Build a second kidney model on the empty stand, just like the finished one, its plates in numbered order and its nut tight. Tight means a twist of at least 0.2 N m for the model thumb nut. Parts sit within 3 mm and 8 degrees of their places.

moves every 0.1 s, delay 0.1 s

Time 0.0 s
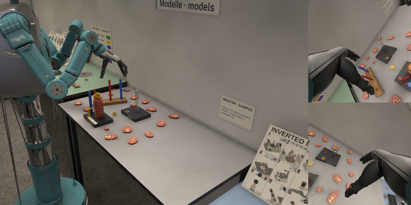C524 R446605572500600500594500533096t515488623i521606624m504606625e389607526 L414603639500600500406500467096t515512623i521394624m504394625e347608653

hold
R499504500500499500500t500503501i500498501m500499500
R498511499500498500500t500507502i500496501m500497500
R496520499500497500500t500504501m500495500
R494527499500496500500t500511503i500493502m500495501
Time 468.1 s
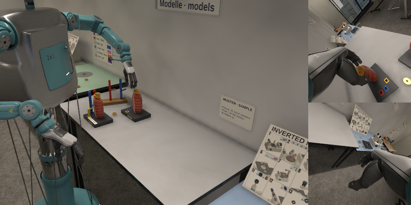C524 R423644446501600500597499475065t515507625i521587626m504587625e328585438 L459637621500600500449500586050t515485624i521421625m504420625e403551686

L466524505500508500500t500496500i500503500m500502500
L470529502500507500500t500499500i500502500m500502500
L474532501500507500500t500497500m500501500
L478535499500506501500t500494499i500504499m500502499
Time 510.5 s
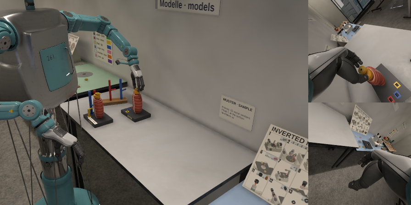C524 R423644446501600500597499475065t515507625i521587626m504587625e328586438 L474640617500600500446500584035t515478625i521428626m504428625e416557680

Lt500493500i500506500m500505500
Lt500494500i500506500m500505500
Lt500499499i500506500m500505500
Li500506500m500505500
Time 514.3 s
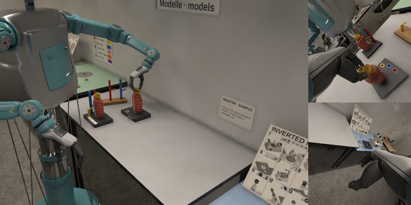C524 R423644446501600500597499475065t515507625i521587626m504587625e328586438 L473640617500600500590500544020t516473624i521438626m504438625e440566654

L501500500500519500500
L501500499500519500500
L501500499500519500500
L501500499500519500500
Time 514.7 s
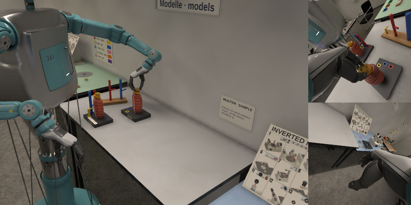C524 R423644446501600500597499475065t515507625i521587626m504587625e328585438 L473640617500600500599500517020t516472624i521438626m504438625e443566650

L501500499500519500500
L500500499500519500500
L500500499500519499500
L500500499500519499500
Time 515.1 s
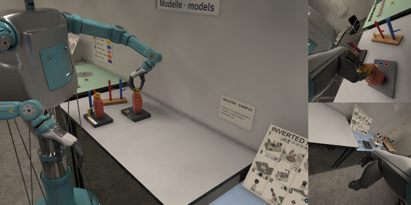C524 R423644446501600500597499475065t515507625i521587626m504587625e328585438 L473640617500600500599500489020t516472624i521438626m504438625e445566646

L500500499500519500500e505495493
L500500499500519500500
L500500499500519500500t498494498m501502499
L500500499500519500500
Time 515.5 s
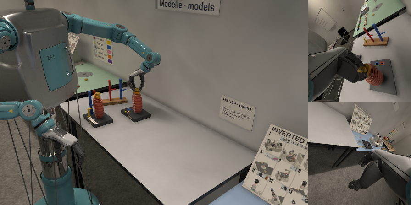C524 R423644446501600500597499475065t515507625i521587626m504587625e328585438 L473640617500600500592500462020t516472624i521438626m504438625e446564644

L500500499500519500500
L500500499500519500500
L500500499500519500500
L500500499500519500500
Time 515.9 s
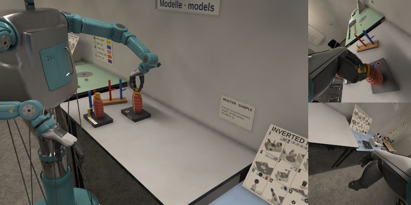C524 R423644446501600500597499475065t515507625i521587626m504587625e328585438 L474640617500600500578500438020t515473624i521438626m504438625e447563643

L500500499500519499500
L500500499500519499500
L500500499500519500500
L500500499500519500500
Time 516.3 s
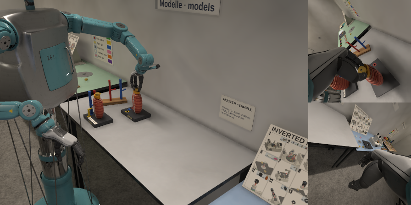C524 R423644446501600500597499475065t515507625i521587626m504587625e328585438 L474640617500600500558500418020t515472624i521438626m504437625e447562644

L500500499500519500500
L500500499500519500500
L499500499500519500500
L499500499500519500500
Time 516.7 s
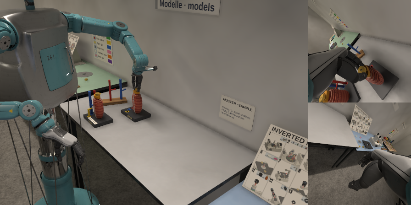C524 R423644446501600500597499475065t515507625i521587626m504587625e328585438 L474640617500600500532500405020t515472624i521438626m504437625e447561645

L500500499500519500500
L500500499499519500500
L499500499499518500500t500494499
L499500499500516500500
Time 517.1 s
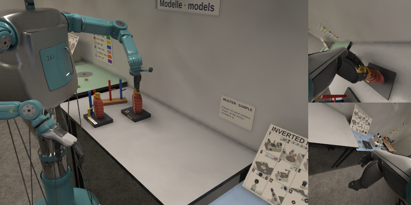C524 R423644446501600500597499475065t515507625i521587626m504587625e328585438 L474640617500600500505500400020t515472624i521438626m504437625e446559647

L499500499500514500500
L499500499500510500500
L500500500500506500500
L500500500500503500500
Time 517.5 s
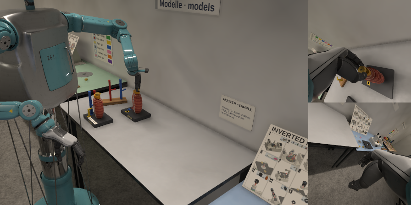C524 R423644446501600500597499475065t515507625i521587626m504587625e328585438 L474640617500600501489501401020t515472624i521438626m504437625e445559648

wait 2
Lt500497500i500503499m500501500
Lt500499500i500500501m500501500
Lt500501500i500499500m500499500
Lt500502500i500498500m500498500
Lt500503499i500498499m500497499
Lt500503500i500497500m500497500
Lt500507500i500490499m500492500
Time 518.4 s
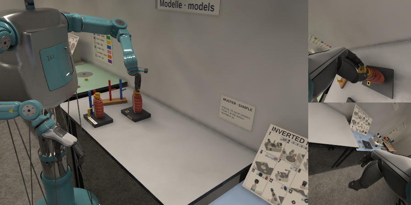C524 R423644446501600500597499475065t515507625i521587626m504587625e328585438 L474640617500600500489500401025t515475624i522435626m504435625e445558649

Lt500505500i500492499
Lt500503500
hold
L499499500500499500500
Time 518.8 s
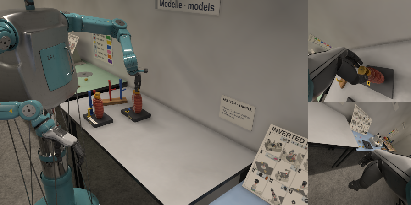C524 R423644446501600500597499475065t515507625i521587626m504587625e328585438 L474640617500600500489500401038t515480624i522427625m504427625e445558649

L499497500500497500500
L499496500500493500500
L500498500500488500500
L500500499499482500500
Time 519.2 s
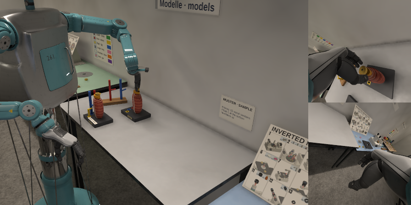C524 R423644446501600500597499475065t515507625i521587626m504587625e328585438 L474639617500600500499500400038t515480624i522426625m504427625e446559648

L500501499499474500500
L500501500500467500500
L500500500500460500500
L500500500500456500500e503505492
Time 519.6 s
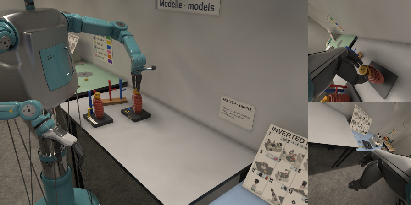C524 R423644446501600500597499475065t515507625i521587626m504587625e328585438 L474639617501600500545500410038t515480624i522426625m504427625e446562645

L500500500500456501500
L500499500500456500500
L500500500500455500500
L500501500500455500500
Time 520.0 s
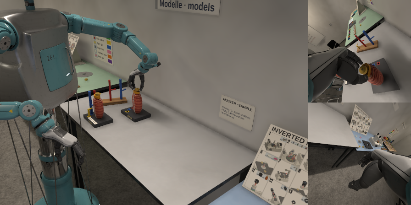C524 R423644446501600500597499475065t515507625i521587626m504587625e328586437 L473639616500600500590500457038t515480624i522426625m504427625e446564644

L500500500499456500500
L500500501499456500500
L500500501500455500500
L500500500500455500500
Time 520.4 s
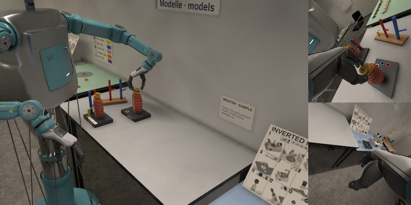C524 R423644446501600500597499475065t515507625i521587626m504587625e328586437 L474639616500600500598500522038t515480624i522426625m504427625e443566650

L500500500500455500500
L500500500500456500500
L499500501499456500500
L499500501499455499500
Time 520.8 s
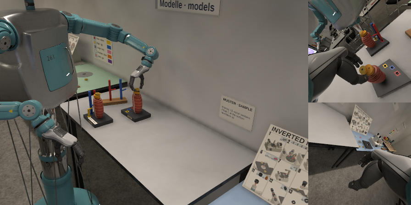C524 R423644446501600500597499475065t515507625i521587626m504587625e328586437 L474639616500600500564500577038t515480624i522426625m504427625e434565662

L500499501500455499500
L500499500500455500500
L499500500499455500500e474485525
L499501500499458499500
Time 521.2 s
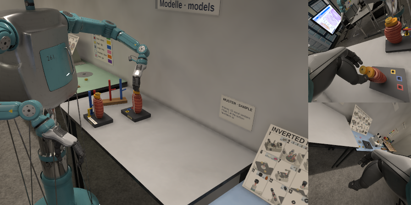C524 R423644446501600500597499475065t515507625i521587626m504587625e328586438 L474639617500600501502499600038t515480624i522426625m504427625e423561674

L499501500500463499500
L499501499500470500500
L499501499499477500500
L499501499499484499500
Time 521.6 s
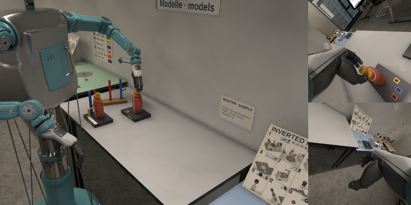C524 R423644446501600500597499475065t515507625i521587626m504587625e328586438 L474639617500600501457499590038t515480624i522426625m504427625e417557679

L499502499500489500500
L499502499500493500500
L499502499500496500500
hold
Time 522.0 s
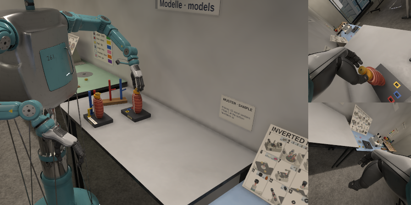C524 R423644446501600500597499475065t515507625i521587626m504587625e328586438 L473640616500600500447500585038t515480624i522426625m504427625e416556679

hold
hold
Lt500495500i499504500m500505500
hold
Li500504500m500505500
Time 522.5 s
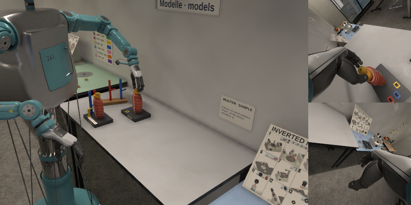C524 R423644446501600500597499475065t515507625i521587626m504587625e328586438 L473640616500600500447500585032t515477624i521429625m504431625e416556679

Lt500496500i500504500m500505500
Li500504500m500505500
Lt500497500i500504500m500505500
Lt500496500i500504500m500505500
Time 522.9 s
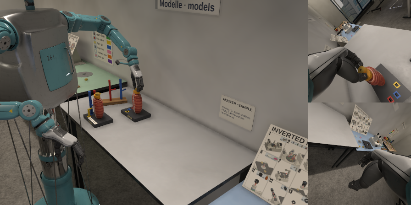C524 R423644446501600500597499475065t515507625i521587626m504587625e328586438 L473640616500600500447500585023t515473624i521434625m504436625e416556679

Lt500501500i500504500m499500500
Li500504500
Lt500499500i501500500m500502499
Lt500494499i500502499m500503499
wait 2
L500500500500503500500
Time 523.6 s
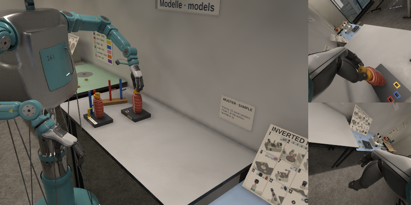C524 R423644446501600500597499475065t515507625i521587626m504587625e328586438 L473640616500600500447500585021t515473624i521437625m504437625e416556679

L500500500500506500500m501503499
L500500500500510500500
L500500500500513500500
L500499500500516500500
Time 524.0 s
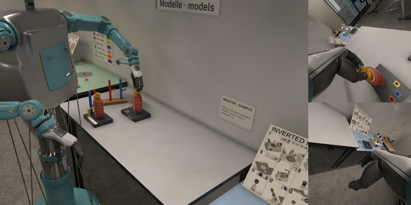C524 R423644446501600500597499475065t515507625i521587626m504587625e328586438 L473640616500600500454500589020t516473624i521436625m504438625e417557679

L500499500500518500500
L500500500500519500500
L500500499500520500500t499495499i500503499
L500500500500520500500
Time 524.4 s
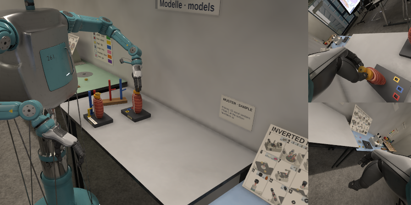C524 R423644446501600500597499475065t515507625i521587626m504587625e328586438 L473640616500600500481500598021t516473624i521436625m504438625e420559676

L500500500500519500500
L500499500500519500500t499494499
L500499500500519500500
L501500500500519500500
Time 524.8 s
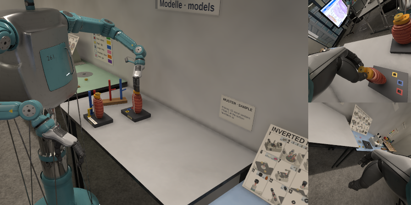C524 R423644446501600500597499475065t515507625i521587626m504587625e328586438 L473640616500600500510500600020t516473624i521437625m504438625e425562673

L501500500500519500500
L500500500501519500500t499493498
L500500500501519500500
L500500500500519500500
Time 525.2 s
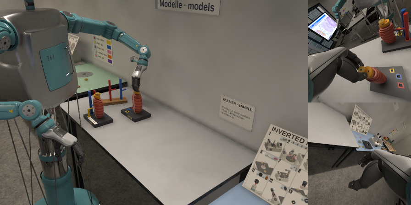C524 R423644446501600500597499475065t515507625i521587626m504587625e328586438 L473640617501600500537500593020t516473624i521437625m504438625e429564668

L500500500500519500500
L500500500501519500500
L500500500501519500500
L500499500500519500500
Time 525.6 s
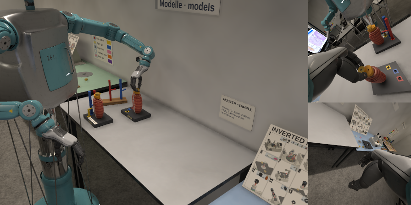C524 R423644446501600500597499475065t515507625i521587626m504587625e328586438 L473640617501600500562500579020t516473624i521437625m504438625e434565662

L500499500500519500500e512498486
L501500500501518500500
L500500500501519500500
L500500500500519500500
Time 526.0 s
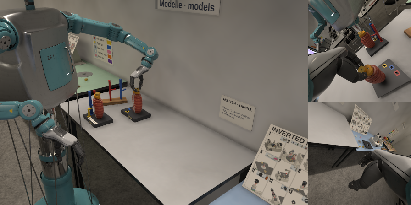C524 R423643446501600500597499475065t515507625i521587626m504587625e328585438 L473640617500600500579500562020t516472624i521436625m504438625e438565658

L501500500500519500500
L500500500500519500500t499496499i500502500
L500500500501519500500
L500500500501519500500
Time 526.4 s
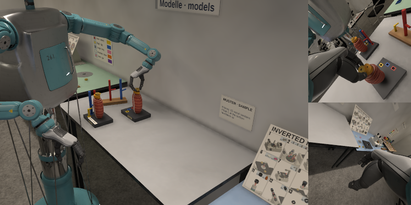C524 R423644446501600500597499475065t515507625i521587626m504587625e328585438 L473640617500600499594500534020t516472624i521436625m504438625e442566651

L500500500500519500500
L500500501500519500500
L500500501501519500500
L500500500501519500500
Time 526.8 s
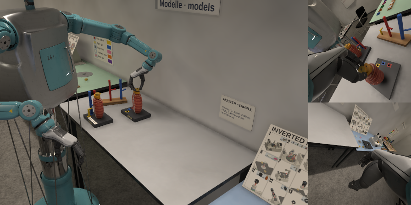C524 R423644446501600500597499475065t515507625i521587626m504587625e328585438 L473640617500600500600500506020t515472624i521436625m504438625e444565647

L500501500500519500500
L500500500500519500500
L500500500500519500500
L500500500500519500500
